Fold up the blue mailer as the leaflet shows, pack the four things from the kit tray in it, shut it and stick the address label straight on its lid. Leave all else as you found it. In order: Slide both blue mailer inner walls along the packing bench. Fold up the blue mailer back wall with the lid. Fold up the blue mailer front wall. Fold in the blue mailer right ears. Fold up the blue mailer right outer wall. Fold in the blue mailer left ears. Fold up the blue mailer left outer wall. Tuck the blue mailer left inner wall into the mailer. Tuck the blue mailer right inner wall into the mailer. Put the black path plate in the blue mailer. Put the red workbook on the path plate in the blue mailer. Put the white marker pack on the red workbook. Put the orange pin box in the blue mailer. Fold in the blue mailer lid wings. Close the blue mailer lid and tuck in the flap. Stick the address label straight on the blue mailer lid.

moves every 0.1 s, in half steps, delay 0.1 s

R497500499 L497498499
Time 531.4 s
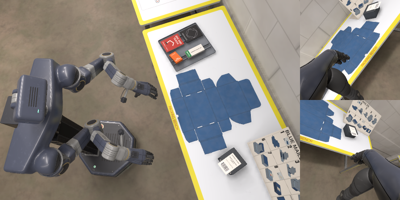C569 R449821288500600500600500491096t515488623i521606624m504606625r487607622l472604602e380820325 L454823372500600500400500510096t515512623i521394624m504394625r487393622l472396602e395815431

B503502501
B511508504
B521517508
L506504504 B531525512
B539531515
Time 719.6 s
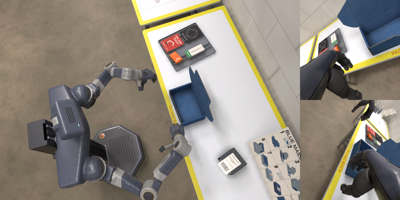C569 R494843316502600498475502597049t515514624i521577625m504578626r488579622l470592608e460825240 L455846405498600498416497446063t514504624i521426625m504426625r485429624l472424609e391844435

R496498496499500503500
hold
R500500500
hold
hold
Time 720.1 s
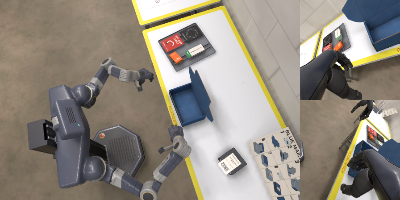C569 R493842316501600498475502597049t515514624i521577625m504578626r488579622l470592608e460825240 L454846406497600498417496445063t514504624i521426625m504426625r485429624l472424609e390842436

L496498497
L496498497
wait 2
L497498499
R497494499e501492502 L497494499e500492500
R497484499e501482502 L498484501e500482500
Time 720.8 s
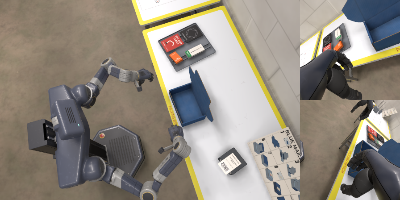C569 R493842316501600498475502597049t515514624i521577625m504578626r488579622l470592608e460825240 L453846405497600498417496445063t514504624i521426625m504426625r485429624l472424609e390842436

R497476499e501474502 L498476501e500474500
R497468499e502468504 L499468498e502468499
R499458498e503460505 L499458498e504460498
R499450498e503454505 L497450499e504454500
R497450499e503454505 L497450499e506454499
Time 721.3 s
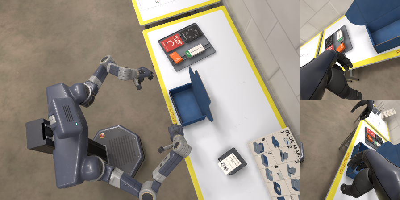C569 R493835316501600498475502597049t515514624i521577625m504578626r488579622l470592608e460817240 L453838406497600498417496445063t514504624i521426625m504426625r485429624l472424609e390834436

R497456499e502458504 L497456499e504458500
R497464499e502464504 L497464499e502464499
R497464499e502464504 L497464499e502464499
R497464499e502464504 L499462498e502464499
R499464498e502464504 L497464499e502464499
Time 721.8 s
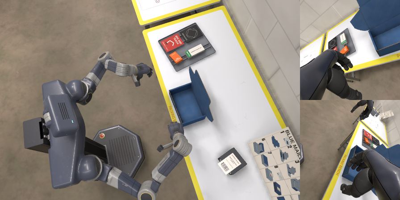C569 R493822316501600498475503597049t515514624i521577625m504578626r488579622l470592608e460804240 L453825405497600498417496445063t514504624i521426625m504426625r485429624l472424609e391821436

R497468499e502468504 L497468499e500468500
R497466499e502468504 L497466499e502466499
R497468499e502466504 L497466499e501466497
R497464499e501462502 L497464499e501464497
R497462499e502462504 L499462498e502462499
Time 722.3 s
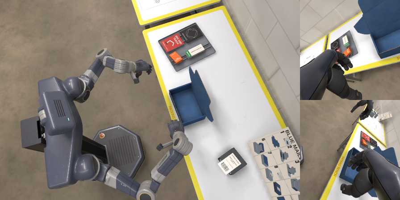C569 R493812316501600498475503597049t515514624i521577625m504578626r488579622l470592608e460794240 L453816405497600498417496445063t514504624i521426625m504426625r485429624l472424609e391811436

R499462498e502462504 L499462498e502462499
R499460498e502462504 L497460499e502462499
R497462499e502462504 L497462499e500462500
R497462499e502462504 L497462499e502462499
R497464499e501464502 L497464499e502464499
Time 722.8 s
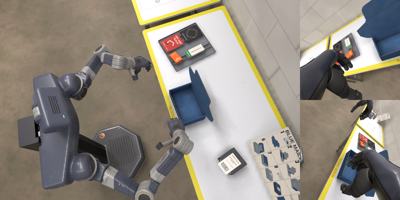C569 R493803316501600498475502597049t515514624i521577625m504578625r488579622l470592608e460786240 L453806405497600498417496445063t514504624i521426625m504426625r485429624l472424609e391803436

R497464499e502464504 L497464499e502464499
R497464499e502464504 L497464499e502464499
R497464499e502466504 L497464499e502466499
R497468499e502468504 L497466499e501468497
R497462499e502462504 L499462498e502462499
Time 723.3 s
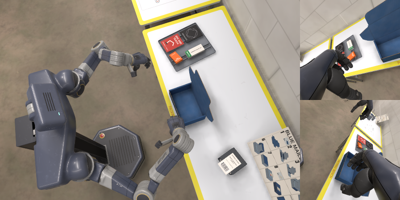C569 R493793316501600498475503597049t515514624i521577625m504578626r488579622l470592608e460776240 L453796406497600498417496445063t514504624i521426625m504426625r485429624l472424609e391793436

R496460497e502460504 L499462498e502460499
R496466497e501464502 L497468499e499466498
R497478499e500472500 L497476499e495474498
R499486498 L497486499e498484496
R499494498 Le501494497
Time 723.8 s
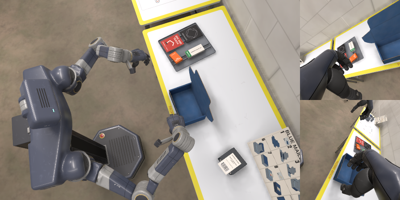C569 R493784316501600498475502597049t515514624i521577625m504578626r488579622l470592608e460767240 L453788406497600498417496445063t514504624i521426625m504426625r485429624l472424609e390784436

hold
hold
hold
hold
B501501500
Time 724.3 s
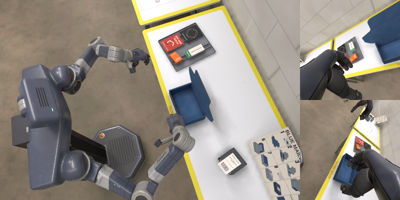C569 R494784316501600498475502597049t515514624i521577625m504578626r488579622l470592608e459766240 L453787406497600498417496445063t514504624i521426625m504426625r485429624l472424609e390783436

B505503501
B513507501
B520512501
B527516502
B533520503
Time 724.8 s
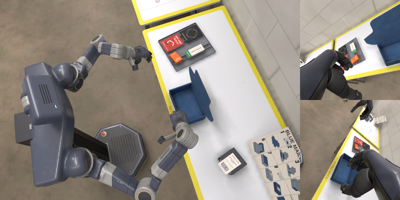C569 R499783321501600498475502597049t515514624i521577625m504578625r488579622l470592608e464766244 L458787410497600498417496445063t514504624i521426625m504426625r485429624l472424609e394783440

B539523503
B543525503
B547527504
B550530504
B552531504
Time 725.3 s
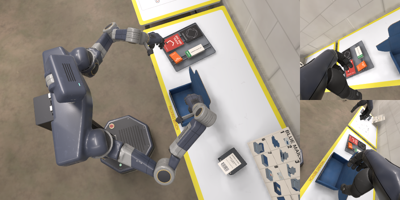C569 R518783343501600498473502596049t515514624i521577625m504578626r488579622l470592608e483766264 L476787432497600498418496443063t514504624i521426625m504426625r485429624l472424609e411783459

B553531504
B552531504
B551530504
B549529504
B546527504
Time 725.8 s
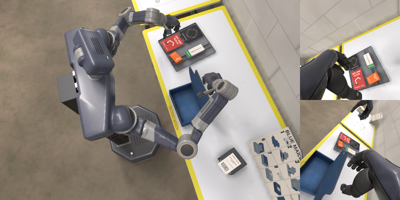C569 R542783370501600498472503596049t515514624i521577625m504578626r488579622l470592608e508766290 L499787458497600498419496442063t514504624i521426625m504426625r485429624l472424609e432783484

B542525503
B537522503
B531519503
L496496496 B525515502
B518510501
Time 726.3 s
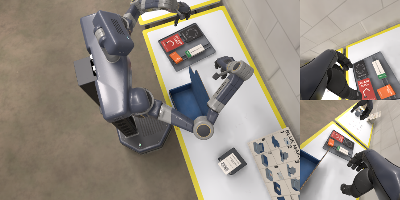C569 R558784390501600497471503596049t515514624i521577625m504578626r488579622l470592608e526766310 L514787478497600497419496441063t514504624i521426625m504426625r485429624l472424609e448783504

B511506501
hold
hold
hold
hold
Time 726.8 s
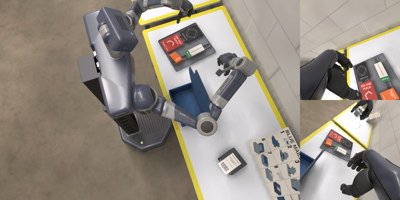C569 R561783393501600498471502596049t515514624i521577625m504578626r488579622l470592608e531766315 L517787480497600498419496441063t514504624i521426625m504426625r485429624l472424609e452783508

hold
L503508505500496500500
L510544520500478500500e476492510
L515584535500458500500e459476520
L517600543500450500500e468468520
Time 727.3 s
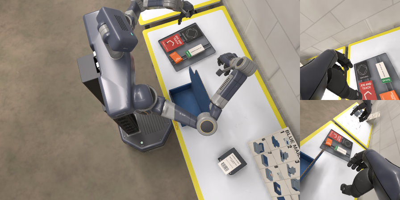C569 R561783393501600498470502596049t515514624i521577625m504578626r488579622l470592608e531766315 L519794484497600497427496432063t514504624i521426625m504426625r485429624l472424609e450782509

L518602545499448498500e491492504
L520604546501448497500e509528487
L521604543502448499500e521542479
L521604543500448500500e526542476
L521604543500448500500e531544472
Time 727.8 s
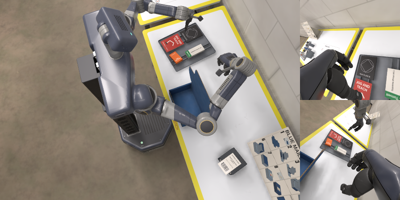C569 R561783393501600498471502596049t515514624i521577625m504578626r488579622l470592608e531766315 L525823496499600496469496405063t514504624i521426625m504426625r485429624l472424609e447784509

L519602544502448499500e535542467
L519602542502448499500e540538464
L520602541500448500500e548532461
L521602543500450500500e555526457
L520594541502452499500e558522451
